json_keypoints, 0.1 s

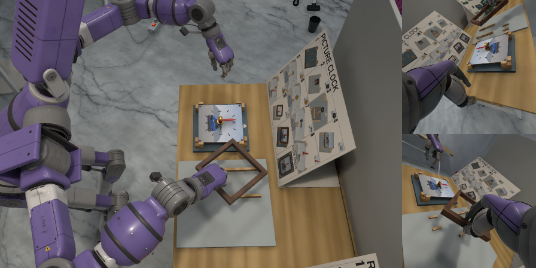R 509 -284 119, 17 9 -98, 85 50 19, 9, tips 15 36 124, 24 59 126, 6 60 125, -10 43 56. L 616 151 77, 0 0 -100, -49 87 0, 16, tips 15 -25 125, 15 -68 125, 6 -43 74, -10 -41 66. Base. Camera 441 -651 1043, 6 50 -86, 98 -18 -4
{"right": {"points": [488.0, -295.3, 236.4, 496.5, -291.3, 115.9, 520.8, -277.1, 121.5], "thumb": [15.2, 35.6, 124.3], "index": [23.7, 59.2, 125.7], "middle": [6.2, 59.5, 125.2], "ring": [-9.8, 43.4, 55.6]}, "left": {"points": [615.9, 151.6, 197.1, 607.2, 166.5, 77.0, 624.8, 135.5, 77.2], "thumb": [15.0, -25.2, 124.5], "index": [14.7, -68.3, 125.4], "middle": [5.9, -43.4, 74.4], "ring": [-9.7, -40.7, 66.0]}, "base": [0.0, 0.0, 0.000]}

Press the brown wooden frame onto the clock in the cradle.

{"right": {"points": [500.0, -267.3, 236.1, 512.1, -257.6, 116.7, 527.3, -245.4, 120.9], "thumb": [17.1, 47.6, 121.2], "index": [22.7, 50.8, 122.4], "middle": [5.8, 52.6, 122.1], "ring": [-9.8, 42.6, 56.4]}, "left": {"points": [616.2, 151.5, 197.0, 607.6, 166.3, 76.9, 625.1, 135.5, 77.1], "thumb": [15.3, -25.9, 124.6], "index": [14.4, -68.0, 125.3], "middle": [5.8, -43.6, 74.7], "ring": [-9.7, -40.7, 66.1]}}
